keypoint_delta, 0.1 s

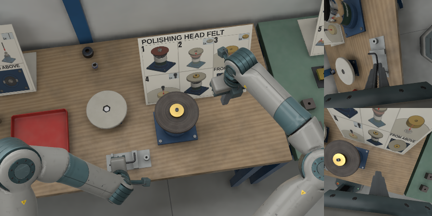R 214 1094 466, 0 100 0, 96 0 27, 0. L -150 1262 283, -7 87 49, 12 50 -86, 5. Base. Camera 1313, 0 93 37, 100 0 0

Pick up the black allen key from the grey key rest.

R500500500 L497464515521505488516514480 B500500500
